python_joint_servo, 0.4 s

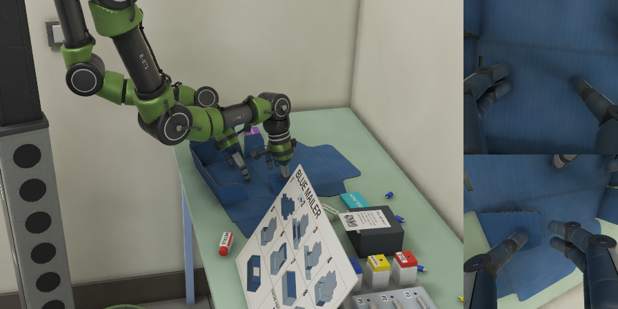R joints -12 13 73 -14 -80 -70, 569 -85 54, 19 46 -87, 0 88 47, 26, tips 0 -25 147, 12 17 146, -12 18 147. L joints -22 0 80 37 -55 84, 502 18 22, 38 1 -92, -7 -100 -4, 76, tips 0 48 146, 12 -46 147, -12 -45 146. Torso joints 758. Base. Camera -297 -1551 1043, 39 79 -48, 90 -44 0
right.servo_j([-0.210, 0.221, 1.276, -0.250, -1.398, -1.222])
right.gripper.move(0.026)
right.move_thumb(0.000, -0.025, 0.147)
right.move_index(0.012, 0.017, 0.146)
right.move_middle(-0.012, 0.018, 0.147)
left.servo_j([-0.377, 0.000, 1.402, 0.652, -0.955, 1.463])
left.gripper.move(0.076)
left.move_thumb(0.000, 0.048, 0.146)
left.move_index(0.012, -0.046, 0.147)
left.move_middle(-0.012, -0.045, 0.146)
torso.move(0.758)
base.move(0.000, 0.000, 0.000)

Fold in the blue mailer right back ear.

right.servo_j([-0.208, 0.223, 1.281, -0.241, -1.404, -1.226])
right.gripper.move(0.028)
right.move_thumb(0.000, -0.026, 0.147)
right.move_index(0.012, 0.018, 0.146)
right.move_middle(-0.012, 0.018, 0.146)
left.servo_j([-0.378, 0.013, 1.342, 0.667, -0.924, 1.433])
left.gripper.move(0.081)
left.move_thumb(0.000, 0.054, 0.145)
left.move_middle(-0.012, -0.043, 0.148)
torso.move(0.757)
